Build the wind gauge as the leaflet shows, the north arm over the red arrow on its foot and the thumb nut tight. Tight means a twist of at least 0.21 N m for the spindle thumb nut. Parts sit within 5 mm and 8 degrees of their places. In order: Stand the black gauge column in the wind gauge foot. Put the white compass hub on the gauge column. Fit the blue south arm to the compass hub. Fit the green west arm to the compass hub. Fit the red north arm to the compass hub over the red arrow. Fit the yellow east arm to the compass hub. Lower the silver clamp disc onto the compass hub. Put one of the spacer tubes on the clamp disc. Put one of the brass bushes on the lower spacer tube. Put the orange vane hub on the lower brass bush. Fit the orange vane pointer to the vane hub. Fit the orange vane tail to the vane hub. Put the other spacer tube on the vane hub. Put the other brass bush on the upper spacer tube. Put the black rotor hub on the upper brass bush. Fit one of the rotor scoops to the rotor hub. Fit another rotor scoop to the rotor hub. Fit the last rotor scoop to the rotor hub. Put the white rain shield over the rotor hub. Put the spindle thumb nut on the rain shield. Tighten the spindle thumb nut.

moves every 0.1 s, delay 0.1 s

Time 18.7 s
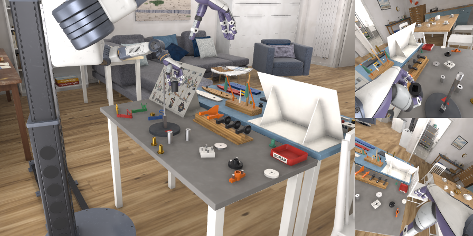C522 R527523479495599513594500534096t515488623i521606624m504606625r487607622l472604602e454509409 L497591613494592460401500514018t515476624i516430625m506455562r490458556l478459551e399566658

L476451502499518500500
L481450493499518500500
L486451482500518501500
L492455471500517501500
L497460464500515500500
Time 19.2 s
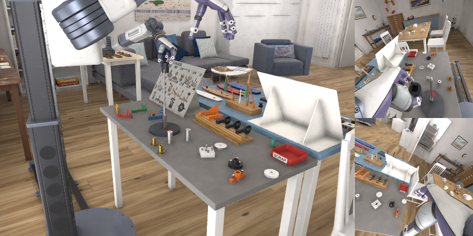C522 R527522479495599513594500534096t515488623i521606624m504606625r487607622l472604602e454509409 L487567610483592464410500543018t515476624i516430625m506455562r490458556l478459551e402556666

L500471462500514500500
L500485466500511500500
L500501478499507501500
L499511491
L499510499500501500500
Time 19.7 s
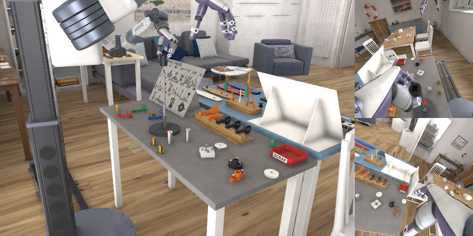C522 R527523479495599513594500534096t515488623i521606624m504606625r487607622l472604602e454509409 L486558595476592468420500560018t515476624i516430625m506455562r490458556l478459551e418555662

hold
hold
hold
hold
hold
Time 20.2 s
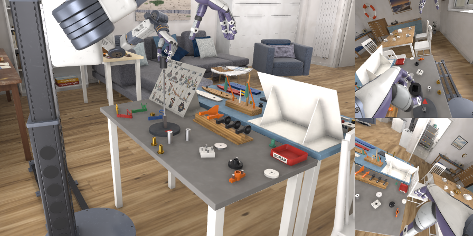C522 R527523479495599513594500534096t515488623i521606624m504606625r487607622l472604602e454509409 L486560594476592468420500560018t515476624i516430625m506455562r490458556l478459551e417556662

hold
L501509500
L502519500
L501530500
L500535500
L500540500
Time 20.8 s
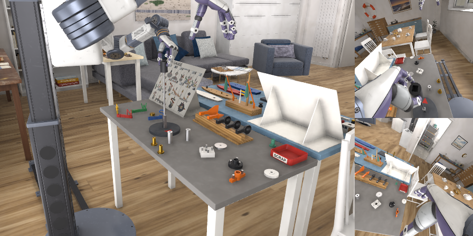C522 R527523479495599513594500534096t515488623i521606624m504606625r487607622l472604602e454509409 L486567594476592468420500560018t515476624i516430625m506455562r490458556l478459551e415558661

L500540500
L500542499
L500541499
L500541499
L500540500
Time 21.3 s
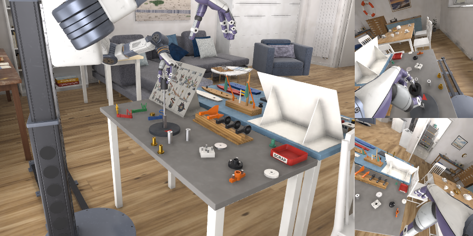C522 R527523479495599513594500534096t515488623i521606624m504606625r487607622l472604602e454509409 L486588594476592468420500560018t515476624i516430625m506455562r490458556l478459551e408565658

L500540500
L500541500
L501540500
L501538501
L500531500
